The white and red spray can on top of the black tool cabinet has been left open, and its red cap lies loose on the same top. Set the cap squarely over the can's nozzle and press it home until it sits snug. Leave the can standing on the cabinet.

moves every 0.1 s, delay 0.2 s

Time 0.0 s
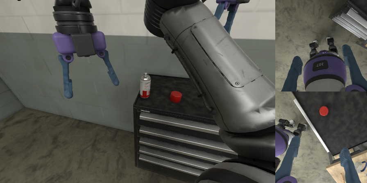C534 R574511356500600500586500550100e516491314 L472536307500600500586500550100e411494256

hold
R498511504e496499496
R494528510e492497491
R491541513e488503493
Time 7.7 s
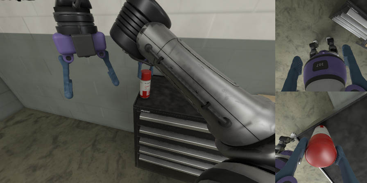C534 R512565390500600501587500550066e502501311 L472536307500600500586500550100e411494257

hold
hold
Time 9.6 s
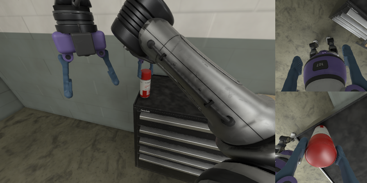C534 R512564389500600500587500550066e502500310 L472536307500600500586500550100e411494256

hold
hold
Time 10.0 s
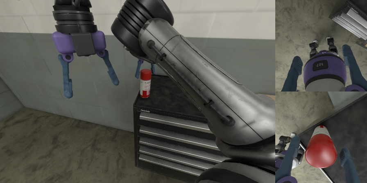C534 R512564389500600500587500550100e502500310 L472536307500600500586500550100e411494256

R500475499
R500465499e508487497
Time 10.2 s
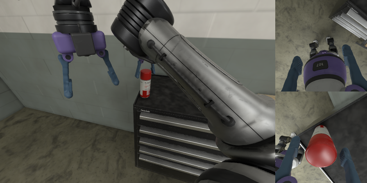C534 R512563389500600500587500550100e502500310 L472536307500600500586500550100e411494256

R500460497e509485495
R503459490e506484490
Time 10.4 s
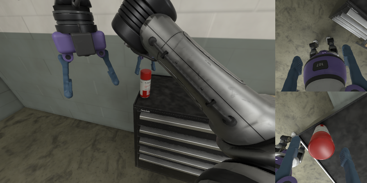C534 R512557389500600500587500550100e503499309 L472536307500600500586500550100e411494256

R506463483e502483484
R507472479e499485481
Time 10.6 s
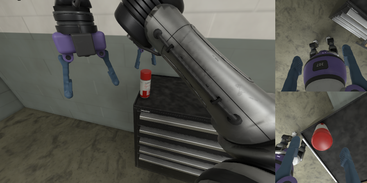C534 R512548388500600500587500550100e505495308 L472536307500600500586500550100e411494256

R507483481
R504492489
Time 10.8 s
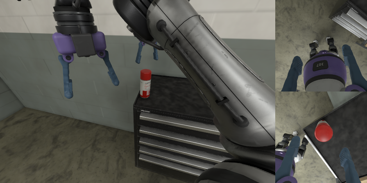C534 R514540383500600500587500550100e506492305 L472536307500600500586500550100e411494256

hold
hold
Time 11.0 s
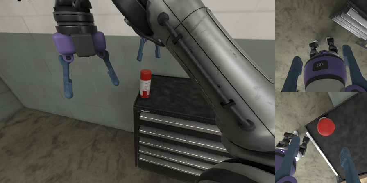C534 R515537380500600500587500550100e505489301 L472536307500600500586500550100e411494256

hold
hold
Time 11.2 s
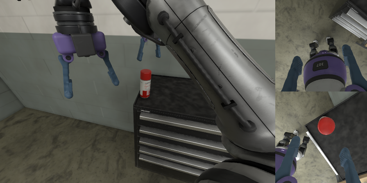C534 R515537379500600500587500550100e505489300 L472536307500600500586500550100e411494256

hold
hold
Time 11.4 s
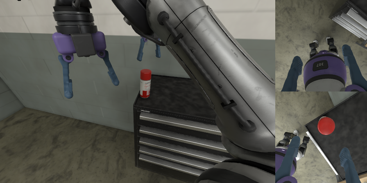C534 R515537379500600500587500550100e505489300 L472536307500600500586500550100e411494256

hold
hold
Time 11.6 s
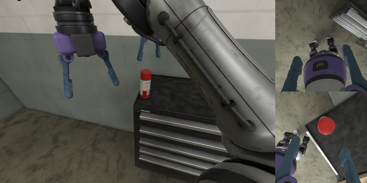C534 R515537379500600500587500550100e505489300 L472536307500600500586500550100e411494256

hold
hold
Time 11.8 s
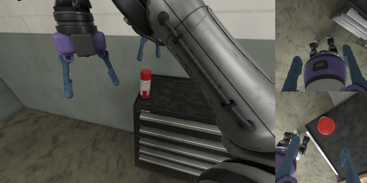C534 R515537379500600500587500550100e505489300 L472536307500600500586500550100e411494256

hold
hold
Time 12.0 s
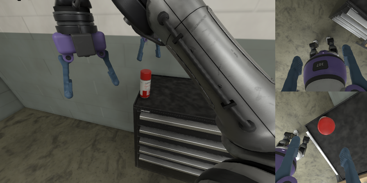C534 R515537379500600500587500550100e505489300 L472536307500600500586500550100e411494256

done
